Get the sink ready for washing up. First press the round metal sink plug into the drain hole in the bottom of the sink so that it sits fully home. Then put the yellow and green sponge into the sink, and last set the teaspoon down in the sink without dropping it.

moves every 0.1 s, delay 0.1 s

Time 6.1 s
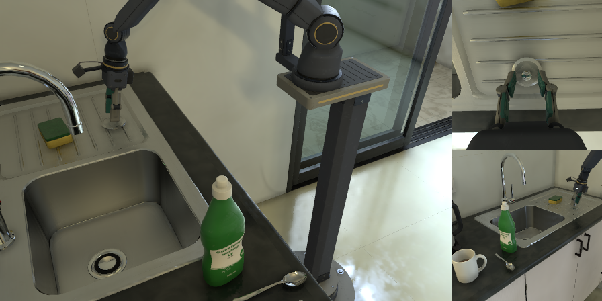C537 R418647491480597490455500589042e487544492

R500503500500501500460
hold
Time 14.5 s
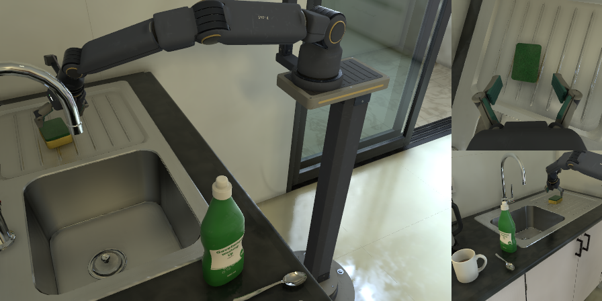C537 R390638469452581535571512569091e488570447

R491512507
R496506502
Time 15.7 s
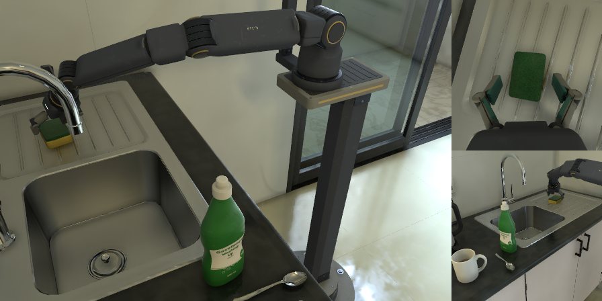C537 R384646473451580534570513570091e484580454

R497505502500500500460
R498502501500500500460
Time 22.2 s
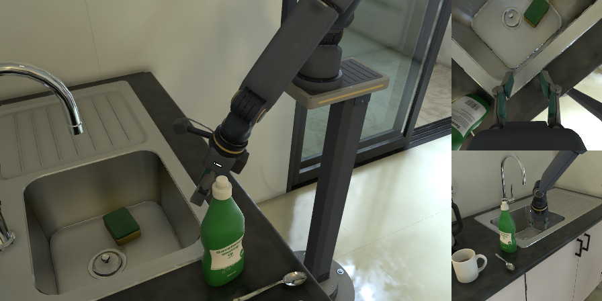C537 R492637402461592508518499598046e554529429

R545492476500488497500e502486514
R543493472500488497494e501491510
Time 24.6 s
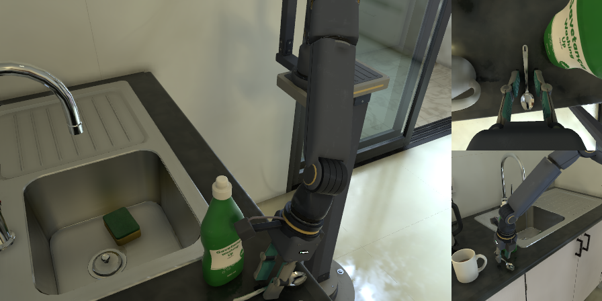C537 R517649355468594489466500594022e543547417

R500501500
hold
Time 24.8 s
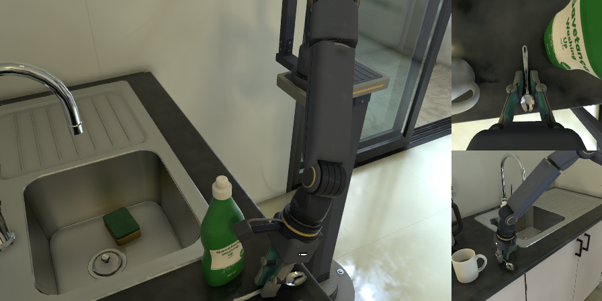C537 R517649355468594489466500594006e543547417

hold
hold
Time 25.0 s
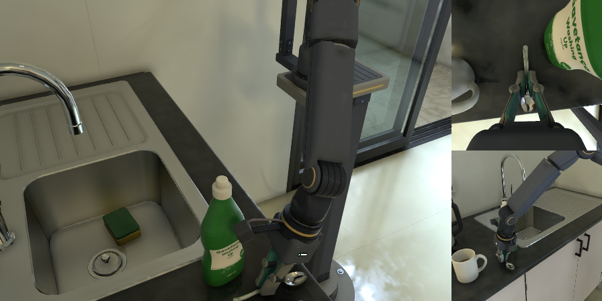C537 R517649355468594489466500594006e543547417

R500499500
R500494499
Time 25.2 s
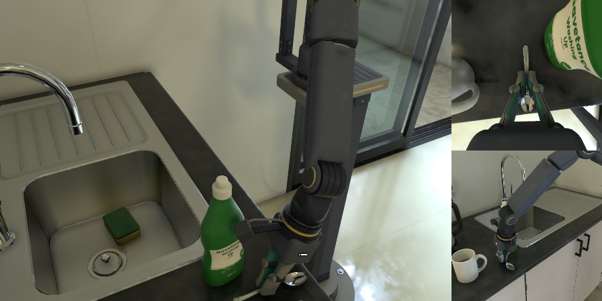C537 R517649355468594489466500594005e543547417

R499487498
R498477495499500500500
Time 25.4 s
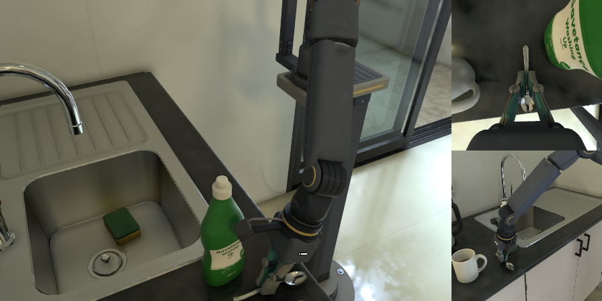C537 R517647354468594489466500594005e543546418

R497468490
R496460482499500500500
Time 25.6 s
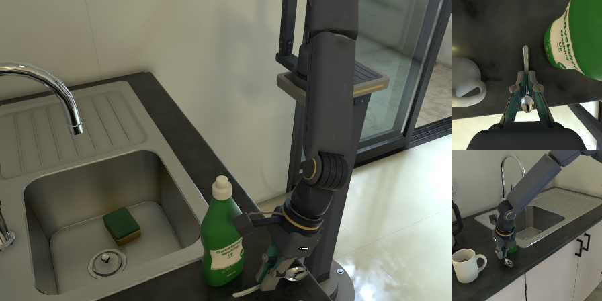C537 R516641353468594488466501594005e543543420

R493457476498500500500
R489457473497500500500
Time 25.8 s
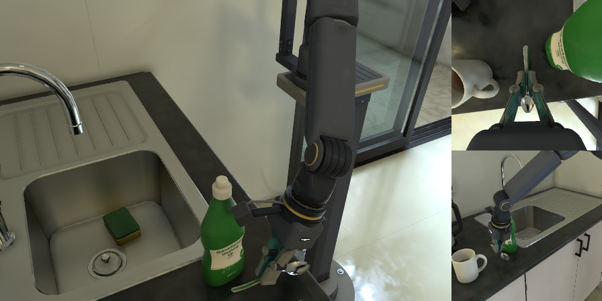C537 R515632348468594487466502594005e542542421

R485459474497501500500
R476461481
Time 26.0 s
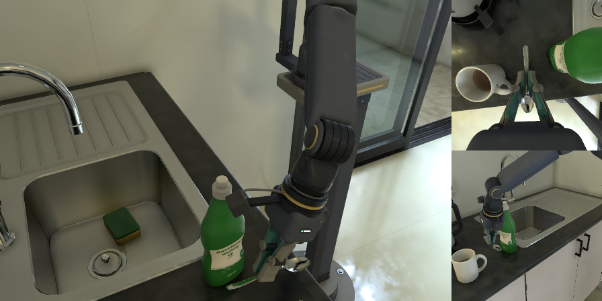C537 R513623342468594485466504594005e540544420

R466465489497500500500
R459470497
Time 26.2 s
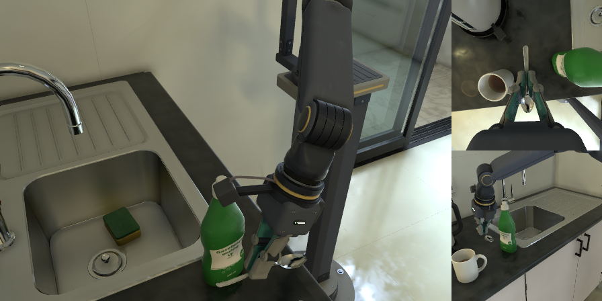C537 R507614339468593484467505594005e537545420

R455474504498500500500
R453479510498500499500
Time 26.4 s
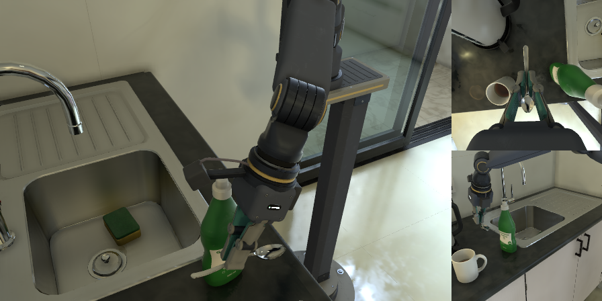C537 R497607338469593482467507594005e532546421

R452483513498500499500
R453487516498500499500
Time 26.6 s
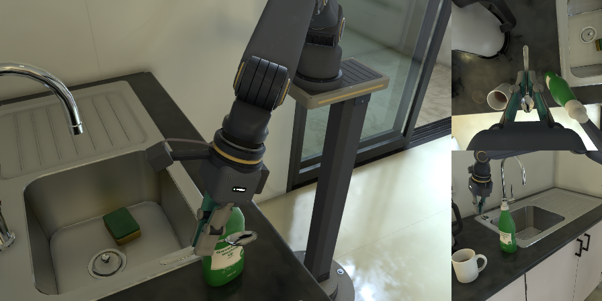C537 R486603341470593480467509594005e527547423

R453492519
R454499523
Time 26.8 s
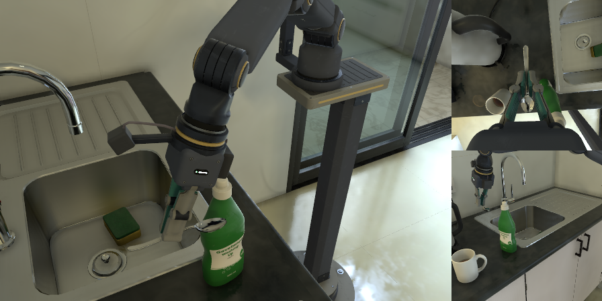C537 R476600344471593479467510594005e521548425

R456506526500500500500
R459513528
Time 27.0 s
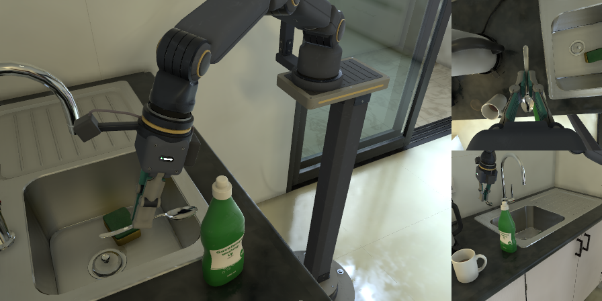C537 R466601350471593479467511594005e516548428

R464521530500500499500
R469527531
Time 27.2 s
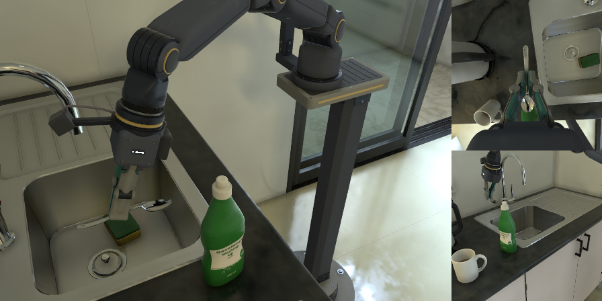C537 R457605356471593479467511594005e512547432

R473531531501499500500
R477535530502499501500e483502516
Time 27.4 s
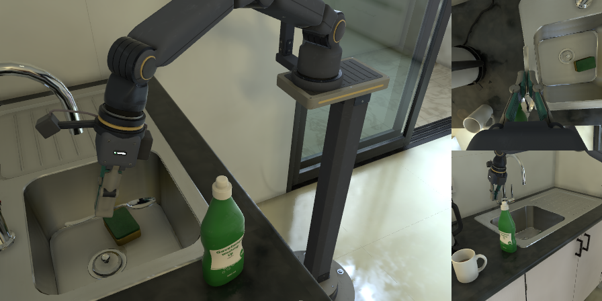C537 R450611363472594479466511594005e508547436

R480539528
R483542525502500500500
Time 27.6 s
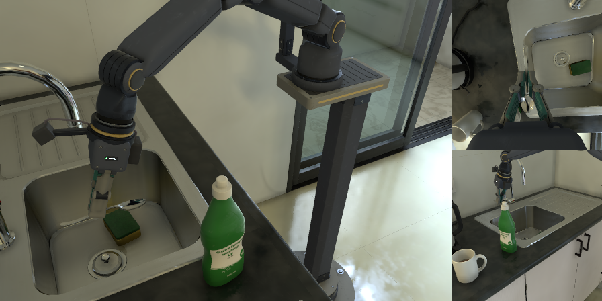C537 R445619369471594480466509593005e504548439

R485545522502500500500
R489548518502500501500
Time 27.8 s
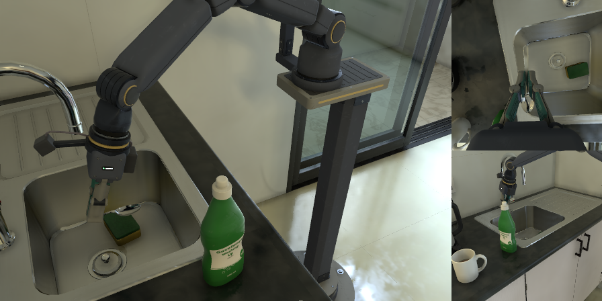C537 R441629374471594482466508594005e501551440

R493549515502500501500
R497550511502500501500
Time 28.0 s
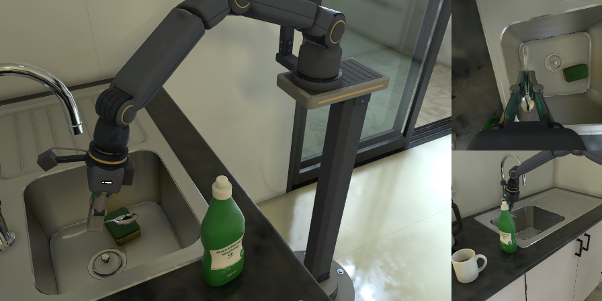C537 R439640378471594483466506594005e499556439

R499551507502500501500
R501552504502500501500
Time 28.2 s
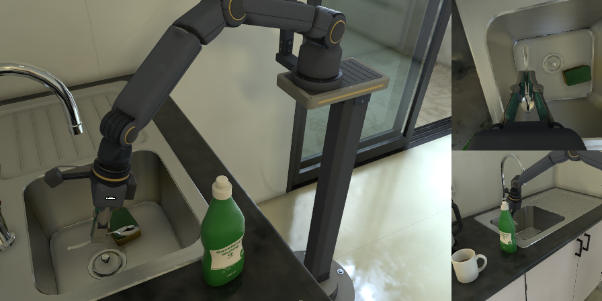C537 R438652380470594484465505594005e497562437

R502552503502500501500
R502551502501500502500
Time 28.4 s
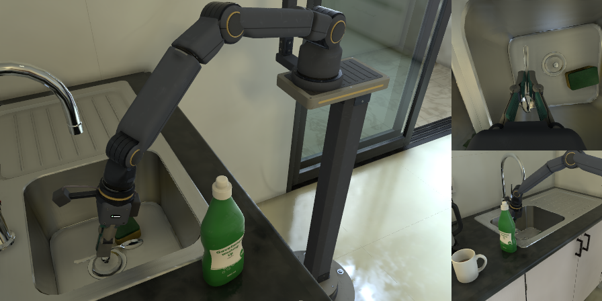C537 R438663381470594486466503594005e497571435

R502550502501500502500
R501545502501501501500
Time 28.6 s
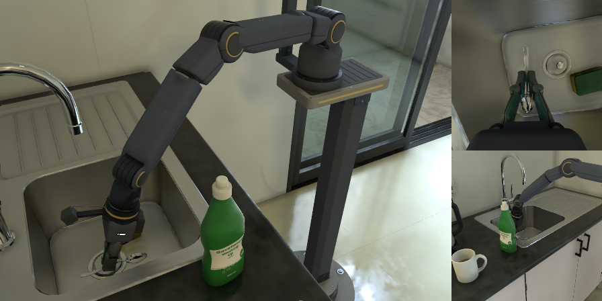C537 R439675382469594487465501594005e497579433

R501537501
R501526500501500500500
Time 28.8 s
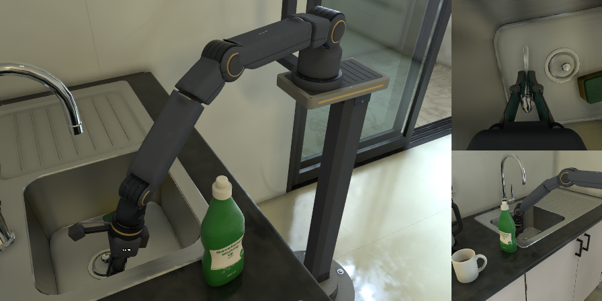C537 R439685382468594488466501594005e498588432

R500516500
R500510500
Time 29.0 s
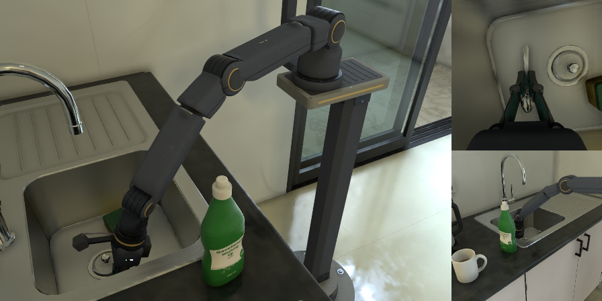C537 R439690382468594489466500594005e498592432

R500507500
R500504500
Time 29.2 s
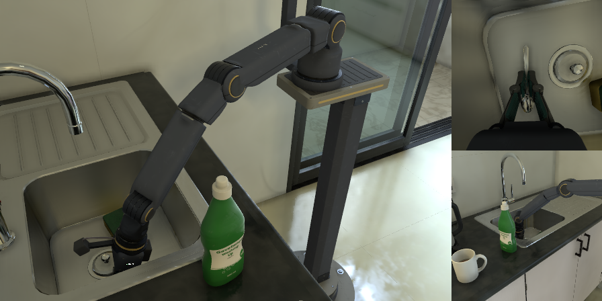C537 R439692382468594489466500594005e498594432

hold
hold
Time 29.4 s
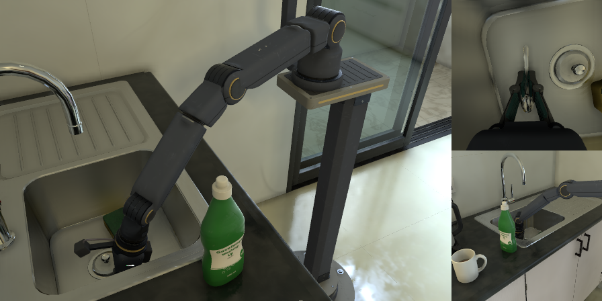C537 R439692382468594489466500594005e498594432

R500500500
hold
hold
hold
R500500500500500500516
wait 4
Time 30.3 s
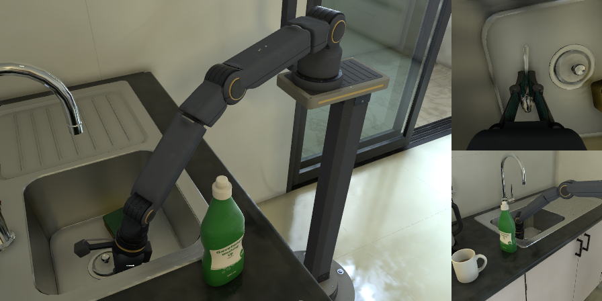C537 R439692382468594489466500594007e498594432

hold
hold
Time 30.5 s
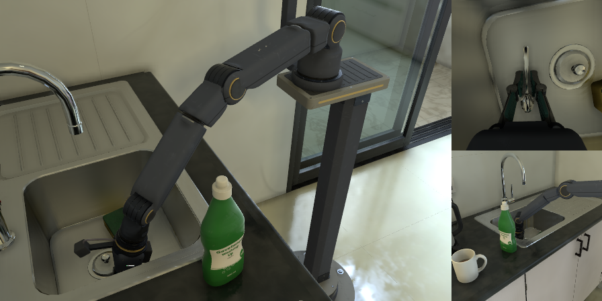C537 R439692382468594489466500594022e498594432

hold
R500498500
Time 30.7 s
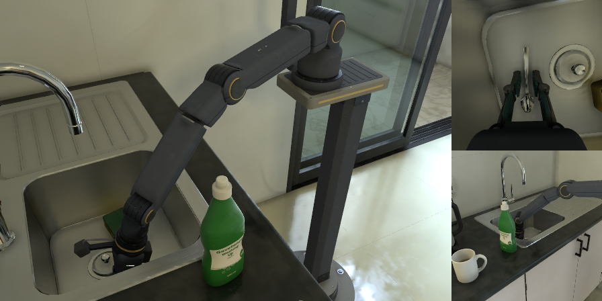C537 R439692382468594489466500594022e498594432

R499494500
R499487501
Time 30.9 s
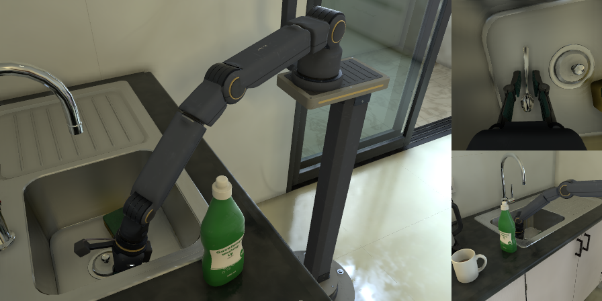C537 R439691382468594489466500594022e498593432

R499477502
R498466504500500500505
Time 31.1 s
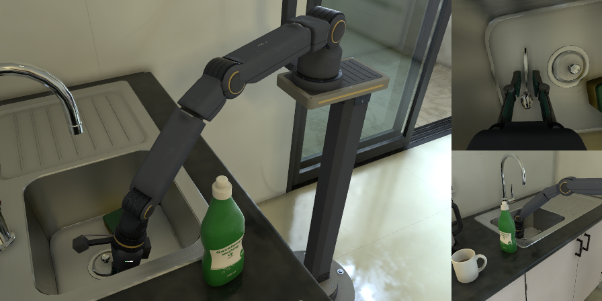C537 R439686383468594488466500594022e498587432

R496459508
R495455510500500499516
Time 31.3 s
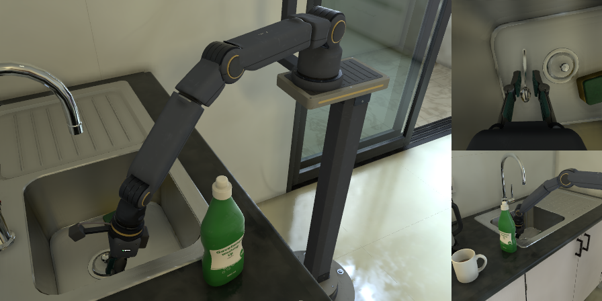C537 R438677384468594488466500594022e497578434

R496453509
R499452506500500500534
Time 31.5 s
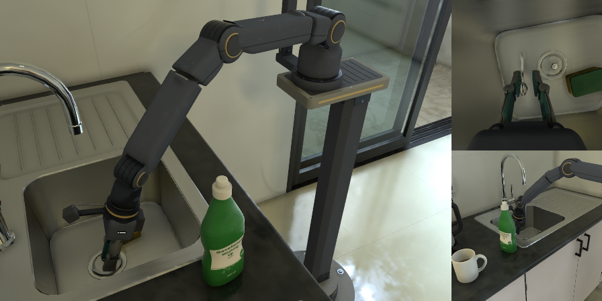C537 R437666386468594488466500594023e497568436

R503451501
R505452497500500500540
